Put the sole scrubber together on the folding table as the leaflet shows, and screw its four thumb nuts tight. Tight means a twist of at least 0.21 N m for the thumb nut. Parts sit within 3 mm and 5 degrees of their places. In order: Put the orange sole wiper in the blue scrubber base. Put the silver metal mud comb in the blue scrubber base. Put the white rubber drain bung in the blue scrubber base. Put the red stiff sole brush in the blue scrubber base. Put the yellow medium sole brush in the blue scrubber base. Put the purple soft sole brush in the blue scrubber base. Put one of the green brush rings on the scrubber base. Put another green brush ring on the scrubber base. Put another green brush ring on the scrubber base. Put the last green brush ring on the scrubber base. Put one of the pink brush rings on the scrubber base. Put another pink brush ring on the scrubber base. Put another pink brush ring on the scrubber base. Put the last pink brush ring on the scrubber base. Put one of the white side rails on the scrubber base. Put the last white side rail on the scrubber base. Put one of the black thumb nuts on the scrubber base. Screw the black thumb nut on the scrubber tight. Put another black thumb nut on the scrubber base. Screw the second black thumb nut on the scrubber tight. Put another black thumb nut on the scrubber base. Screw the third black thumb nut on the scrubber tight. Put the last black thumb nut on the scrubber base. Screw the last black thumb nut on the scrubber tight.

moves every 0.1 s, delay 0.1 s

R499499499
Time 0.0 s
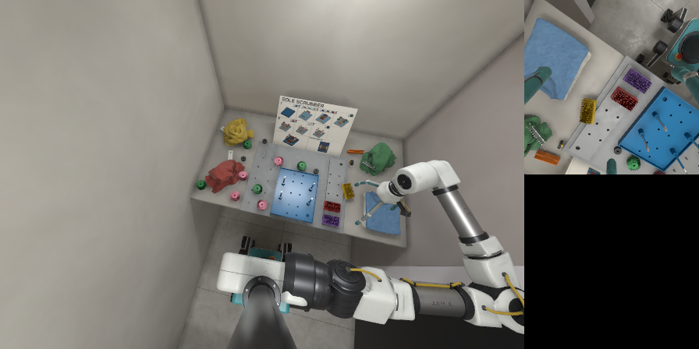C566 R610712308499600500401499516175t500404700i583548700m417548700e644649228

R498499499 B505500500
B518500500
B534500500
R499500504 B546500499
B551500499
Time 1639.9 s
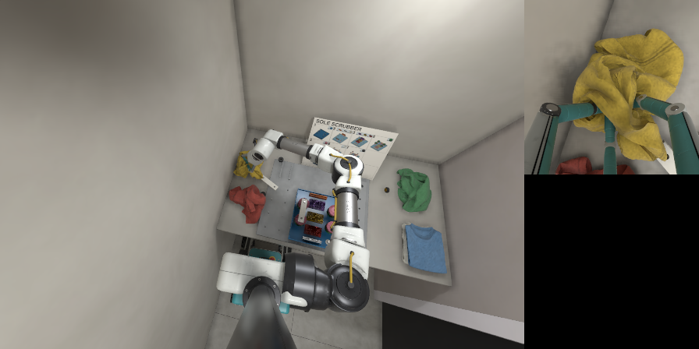C566 R481765386473593524586535463007t500496698i511509699m488504698e576670327

R497504498501503504500
R496505498501503505500
R495506498501503505500
R495506499501503505500
R496506499502503505500
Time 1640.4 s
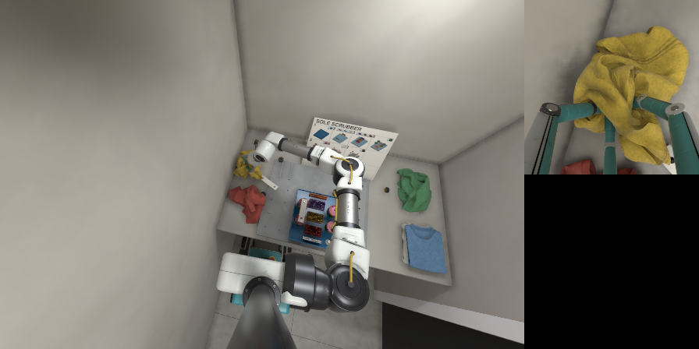C566 R479767386469591526583540460007t500496698i511509699m488504698e577672327

R496504499501503505500
R497503499501503504500
R497502499
hold
hold
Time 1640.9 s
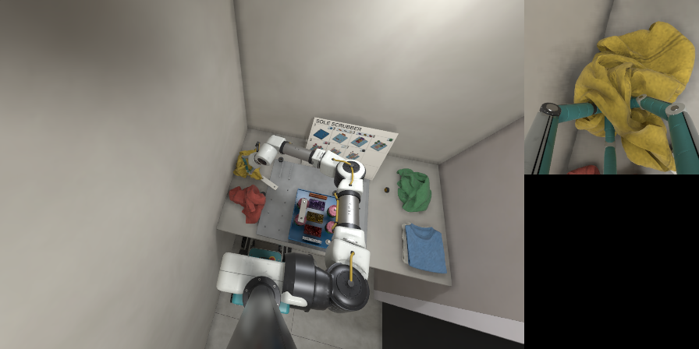C566 R478769386464589529579545458007t500496698i511509699m489504698e579675325

hold
hold
R496500500
R495500502
hold
hold
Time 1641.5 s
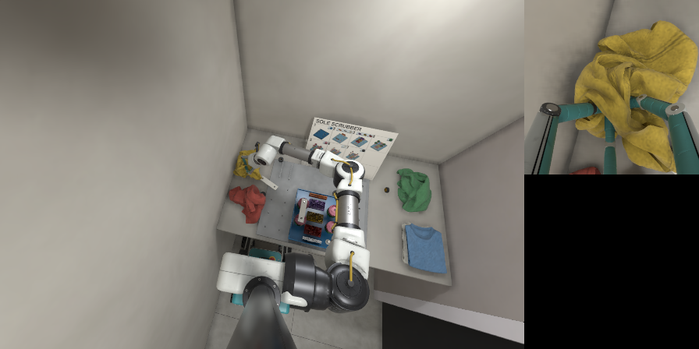C566 R477769386464589529579545458007t500496698i511509699m489504698e578675326

hold
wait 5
R496499501
R494499503
hold
hold
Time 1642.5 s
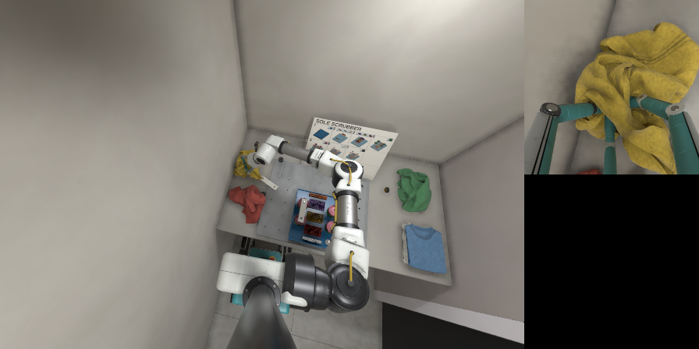C566 R476769387464589529579545457007t500496698i511509699m489504698e577675326

hold
R498498500501500501500
hold
hold
hold
hold
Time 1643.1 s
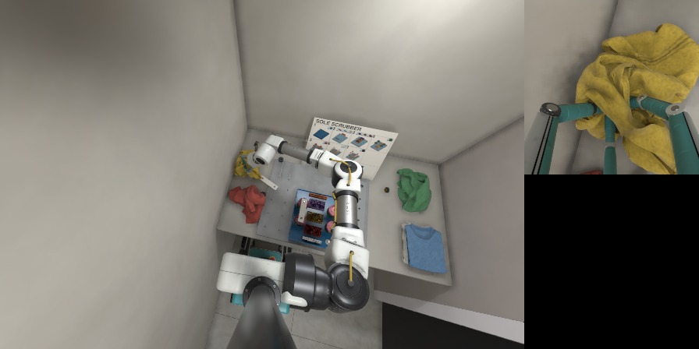C566 R476769387464589529578546458007t500496698i511509699m489504698e577675326

hold
hold
hold
R497499501
R495499502
R495499502
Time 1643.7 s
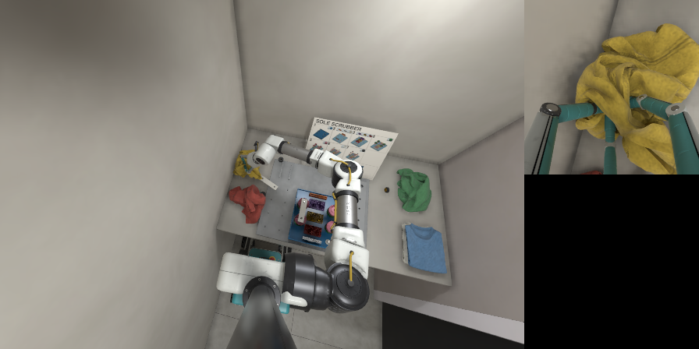C566 R476769388464589529578546458007t500496698i511509699m489504698e576676326

hold
hold
hold
hold
hold
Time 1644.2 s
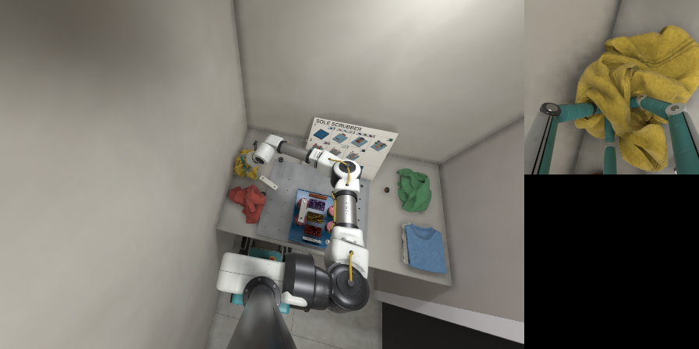C566 R475769388464588529578546458007t500496698i511509699m489504698e576676326

hold
hold
R500499499
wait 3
R497499501
R496499502
R495499502
hold
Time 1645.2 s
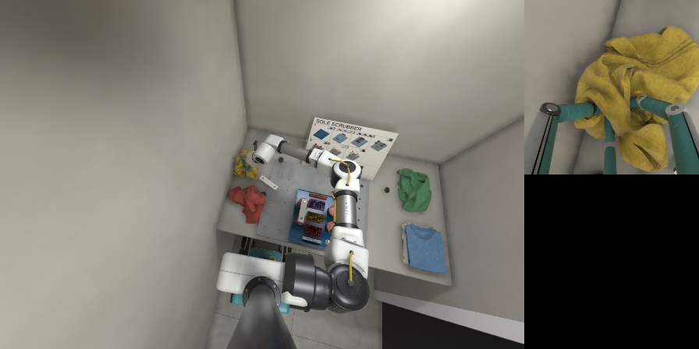C566 R475769389464588529578546458007t500496698i511509699m489504698e576676326

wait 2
R499499499
hold
R498499500
R496499501
R495499502
hold
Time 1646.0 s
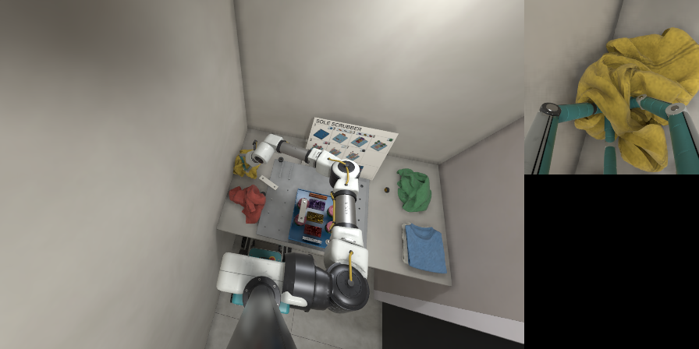C566 R474769389464588529578546458007t500496698i511509699m489504698e574676326

hold
hold
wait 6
R497499501
R496499503
R495499502
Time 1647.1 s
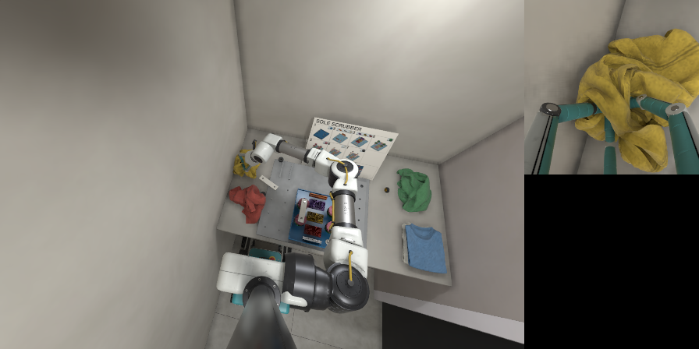C566 R473769390464588529578546458007t500496698i511509699m489504698e574676326

hold
hold
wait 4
R498499500
hold
hold
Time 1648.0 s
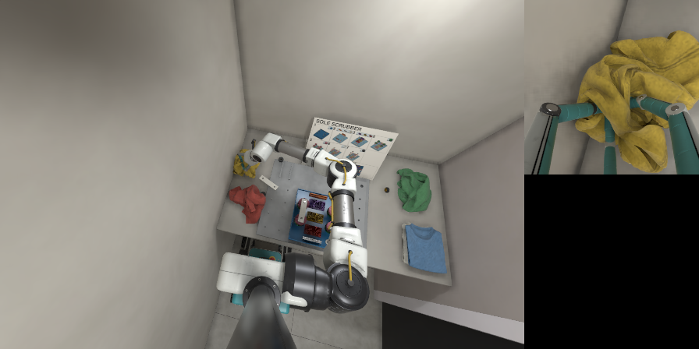C566 R472769391464588529578546458007t500496698i511509699m489504698e573676327

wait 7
R497499500
R495499502
hold
hold
hold
